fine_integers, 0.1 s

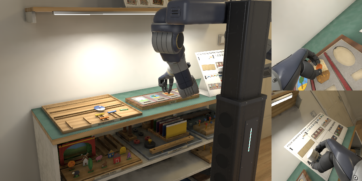R 326 -422 1004, 89 39 -22, 40 -91 0, 33, tips 15 22 124, 23 69 125, 6 70 125, -10 42 57, -22 41 53. L 508 -145 883, 0 0 -100, -100 4 0, 17, tips 15 -31 125, 23 -62 125, 6 -62 125, -10 -40 66, -21 -39 59. Base. Camera -711 851 1337, 82 -51 -28, -53 -85 -1
32594,-42159,100423,-22229,-4654,-17728,3266,1483,2192,12410,2300,6948,12519,627,6969,12500,-968,4248,5733,-2150,4086,5255,50849,-14479,88289,-21777,22609,15,1673,1494,-3058,12470,2350,-6222,12532,619,-6239,12494,-986,-4034,6581,-2130,-3942,5936,0,0,0

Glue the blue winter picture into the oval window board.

32613,-42176,100413,-22238,-4662,-17727,1774,1550,2911,12305,2243,6514,12476,654,6620,12414,-976,4269,5716,-2118,4087,5254,50896,-14376,88662,-21782,22610,9,1834,1497,-2722,12424,2350,-6682,12535,618,-6693,12493,-985,-4031,6618,-2108,-3950,5979,-11,-1,0
